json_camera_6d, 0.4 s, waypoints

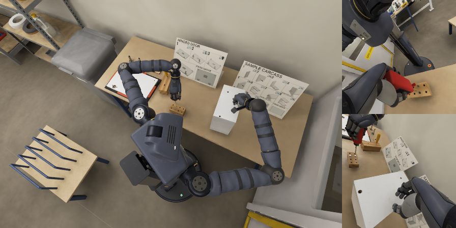R 394 -48 1041, 11 40 91, -22 -89 41, 20, tips 15 29 124, 21 64 126, 4 64 125, -13 66 122, -28 68 109. L 24 -133 1214, 13 40 91, 13 -91 38, 35, tips 17 -22 124, 22 -72 126, 5 -73 125, -12 -65 122, -27 -84 110. Base. Camera 1282, -11 -40 -91
{"right": {"position": [0.394, -0.048, 1.041], "rotation": [-0.970, 0.244, 0.015, -0.216, -0.885, 0.413], "gripper": 0.020, "thumb": [0.015, 0.029, 0.124], "index": [0.021, 0.064, 0.126], "middle": [0.004, 0.064, 0.125], "ring": [-0.013, 0.066, 0.122], "little": [-0.028, 0.068, 0.109]}, "left": {"position": [0.024, -0.133, 1.214], "rotation": [-0.982, -0.069, 0.174, 0.132, -0.914, 0.382], "gripper": 0.035, "thumb": [0.017, -0.022, 0.124], "index": [0.022, -0.072, 0.126], "middle": [0.005, -0.073, 0.125], "ring": [-0.012, -0.065, 0.122], "little": [-0.027, -0.084, 0.110]}, "base": [0.000, 0.000, 0.000]}

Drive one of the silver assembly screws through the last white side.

{"right": {"position": [0.394, -0.048, 1.041], "rotation": [-0.970, 0.244, 0.015, -0.216, -0.885, 0.412], "gripper": 0.021, "thumb": [0.015, 0.028, 0.125], "index": [0.021, 0.064, 0.126], "middle": [0.004, 0.065, 0.126], "ring": [-0.013, 0.066, 0.122], "little": [-0.028, 0.068, 0.109]}, "left": {"position": [0.025, -0.130, 1.220], "rotation": [-0.982, -0.071, 0.176, 0.134, -0.914, 0.382], "gripper": 0.020, "thumb": [0.020, -0.068, 0.103], "index": [0.020, -0.041, 0.114], "middle": [0.004, -0.055, 0.119], "ring": [-0.012, -0.065, 0.122], "little": [-0.027, -0.084, 0.110]}, "base": [0.000, 0.000, 0.000]}
